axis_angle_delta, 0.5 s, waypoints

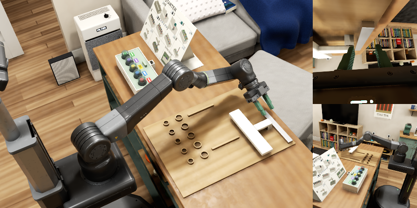R 855 -69 62, 18 -74 -65, 97 24 0, 44. Base. Camera 7 -916 1432, 23 62 -75, 90 -43 -8

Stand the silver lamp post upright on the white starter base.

position: 0.3 0.1 -3.7; rotation: -0.58 -0.36 0.73 0.9
base: 0.0 0.0 0.0
